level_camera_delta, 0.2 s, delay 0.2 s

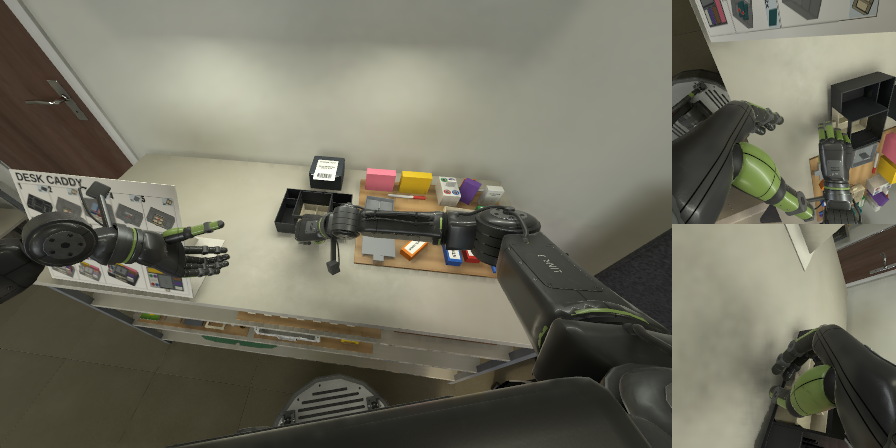R -69 590 427, 6 90 42, -99 0 14, 12, tips 15 34 124, 24 60 126, 6 61 125, -10 40 66, -21 40 59. L -244 411 297, 88 24 41, 29 -95 -7, 96, tips 15 12 123, 21 -106 124, 4 -106 125, -13 -107 122, -28 -104 102. Base. Head -8 50. Camera 616, 0 77 64, 100 0 0

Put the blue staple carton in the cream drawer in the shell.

R499486483500500500501t500500500i500500500m500500500r500500500l500500500 L500500500500500500500 B500500500 E500499
